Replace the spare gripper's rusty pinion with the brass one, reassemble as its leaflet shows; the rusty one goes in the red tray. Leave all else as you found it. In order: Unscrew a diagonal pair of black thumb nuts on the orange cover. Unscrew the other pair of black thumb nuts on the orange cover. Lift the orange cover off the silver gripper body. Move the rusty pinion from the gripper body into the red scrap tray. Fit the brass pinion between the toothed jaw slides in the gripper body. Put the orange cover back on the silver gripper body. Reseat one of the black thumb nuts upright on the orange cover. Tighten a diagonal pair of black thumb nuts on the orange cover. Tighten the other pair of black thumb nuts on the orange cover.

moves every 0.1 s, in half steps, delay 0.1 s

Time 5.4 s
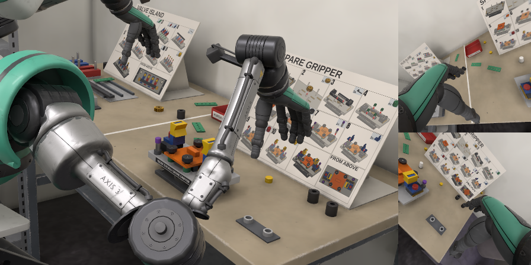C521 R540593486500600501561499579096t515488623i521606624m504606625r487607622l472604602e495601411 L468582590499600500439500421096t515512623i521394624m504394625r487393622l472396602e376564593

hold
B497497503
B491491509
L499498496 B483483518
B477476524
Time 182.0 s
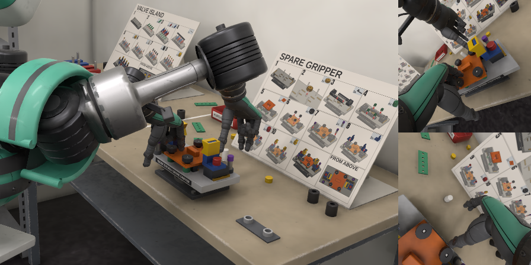C521 R530626557494597475560524577084t520502627i524601626m506601625r490540566l478539559e517549467 L488625537496599516430509429065t515508624i515399625m507456574r490460565l479461559e396584551

R490502463t493488497
R491498485t496489497
Rt500498499
hold
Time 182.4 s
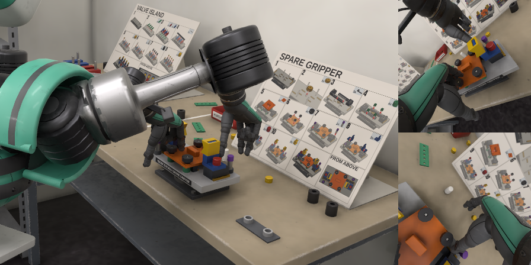C521 R529626552494597475560524577096t513490623i524601626m506601625r490540566l478539559e518549462 L488625537496599516430509429065t515508624i515399625m507456574r490460565l479461559e396584551

Rt502502501
hold
R498498500 L497498496
R492498501 L493498495
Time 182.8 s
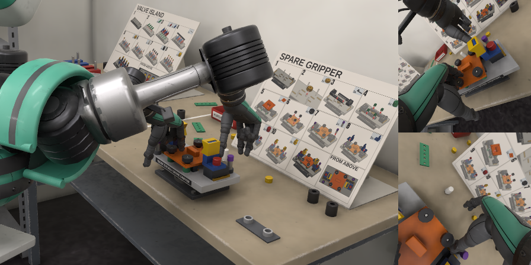C521 R529626552494597475559524577094t514492624i524601626m506601625r490540566l478539559e518549463 L488625537496599516430509429065t515508624i515399625m507456574r490460565l479461559e396584551

R490500504 L491500493
R490500504 L491500493
R490500504t501501500 L491500493
R488498504t503501500 L490500491
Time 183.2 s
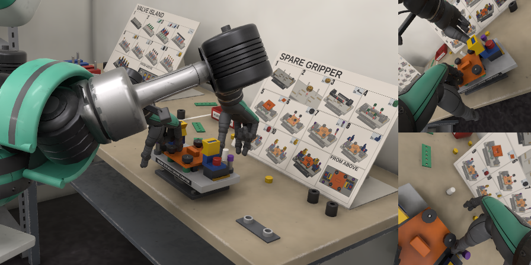C521 R527627552494596475559524577093t512493624i524601626m506601625r490540566l478539559e518549463 L486625536496599516430509429066t515508624i515398625m507456574r490460565l479461559e395584551

R487498504 L490500489
R485498505t506500500 L488498490i499503501
R485498505t508500501 L488498492i499504501
R487496508t509501501 L489500494i498505501
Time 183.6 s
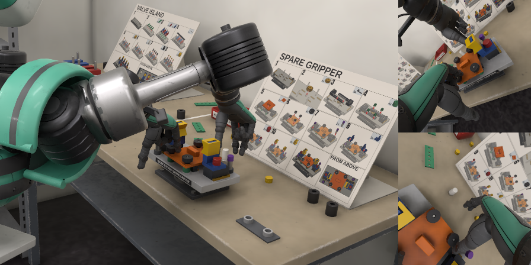C521 R525627553494596474559524577095t510491623i524601626m506601625r490540566l478539559e518548464 L485625533496599516430509429066t515507624i517396625m507456574r490460565l479461559e395585551

R488496512t509502501 L487500496i498506501
R490498512t509504502 L486500498
R490500514t508506502 L484500503i497505501
R492500515t508508503 L485500505i496505501
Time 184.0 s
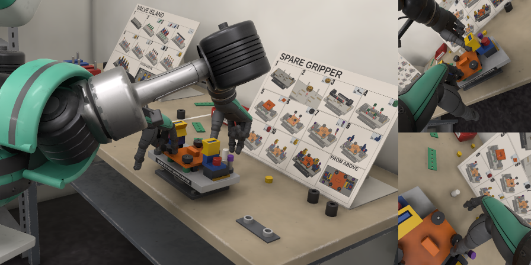C521 R523626554493596475559524577096t518488623i524601626m506601625r490540566l478539559e517548466 L483625532497599516429509430065t515507624i518398625m507456574r490460565l479461559e393585552

R496500515t503508502 L485500509
R500498514t500508502 L488500512i495503500
R502500514t497506501 L491500510i496499499
R502500512t496503500 L493500507i498497499e493492505
